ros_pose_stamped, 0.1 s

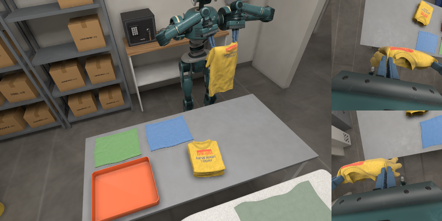R 425 -92 1257, 39 14 -91, 4 -99 -14, 4. L 422 74 1258, 39 -13 -91, -8 -99 11, 5. Base. Camera 1514 -686 1818, -72 15 -68, 28 96 -9
right_pose: {position: {x: 0.4247, y: -0.0922, z: 1.2575}, orientation: {x: -0.977, y: -0.005, z: -0.199, w: 0.072}}
right_gripper: {position: 0.0042}
left_pose: {position: {x: 0.4225, y: 0.0739, z: 1.2585}, orientation: {x: 0.977, y: -0.028, z: 0.202, w: 0.060}}
left_gripper: {position: 0.0053}
base: {forward: 0.0000, left: 0.0000, turn_left: 0.000}

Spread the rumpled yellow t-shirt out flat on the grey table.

right_pose: {position: {x: 0.4182, y: -0.0937, z: 1.2354}, orientation: {x: -0.983, y: -0.006, z: -0.170, w: 0.070}}
right_gripper: {position: 0.0061}
left_pose: {position: {x: 0.4176, y: 0.0740, z: 1.2381}, orientation: {x: 0.983, y: -0.021, z: 0.173, w: 0.063}}
left_gripper: {position: 0.0071}
base: {forward: 0.0002, left: 0.0000, turn_left: 0.000}
